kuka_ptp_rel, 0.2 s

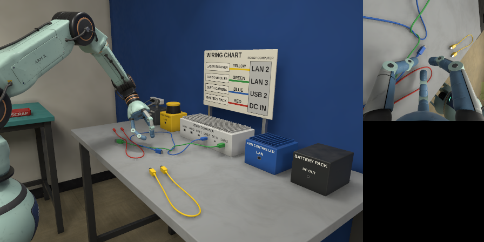R joints -31 46 80 137 -74 19, 510 147 69, 8 -66 -75, -83 -46 31, 27, tips 0 -21 146, 18 10 146, -19 11 147. Torso joints 280. Base. Camera 20 -776 381, 56 79 -24, 82 -58 0

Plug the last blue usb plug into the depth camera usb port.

PTP_REL {A1 -0.33, A2 3.11, A3 -4.57, A4 1.04, A5 -4.77, A6 0.24}
GRIP(26.9)
